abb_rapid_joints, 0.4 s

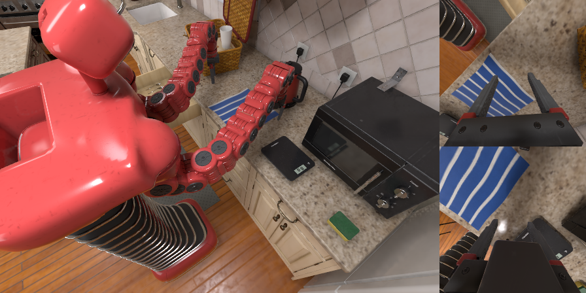R joints 15 33 -17 4 10 -37 -13, 703 -37 1068, 3 7 -100, 58 -81 -4, 66. L joints -25 36 31 4 -14 -38 -77, 621 370 1088, 2 -4 -100, 58 81 -2, 66. Torso joints 716. Camera 119 -519 1811, 29 51 -81, 84 -54 -4
T_ROB_R: MoveAbsJ [15.4,33.5,-17.4,3.6,9.5,-36.6,-12.8], vmax, fine, tool0;
T_ROB_R: g_MoveTo 66.0;
T_ROB_L: MoveAbsJ [-25.5,35.9,30.9,4.2,-14.2,-38.3,-76.7], vmax, fine, tool0;
T_ROB_L: g_MoveTo 66.1;
Set_torso [715.8];

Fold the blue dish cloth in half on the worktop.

T_ROB_R: MoveAbsJ [13.4,33.3,-17.1,3.4,11.0,-35.8,-29.9], vmax, fine, tool0;
T_ROB_R: g_MoveTo 58.7;
T_ROB_L: MoveAbsJ [-23.6,35.7,28.3,3.0,-11.2,-37.3,-90.3], vmax, fine, tool0;
T_ROB_L: g_MoveTo 58.8;
